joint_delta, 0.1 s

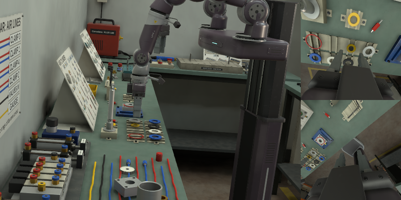R joints 21 11 30 131 0 9 20, 281 -274 273, 0 0 -100, -66 -75 0, 40. L joints -12 65 21 78 0 16 0, 463 102 69, 0 0 -100, -21 -98 0, 49. Torso joints 930. Base. Camera 929 1860 543, -27 -93 -22, -96 26 9

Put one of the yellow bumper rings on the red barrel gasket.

R500500500500500500500500 L500549493458500500501500 B500500500
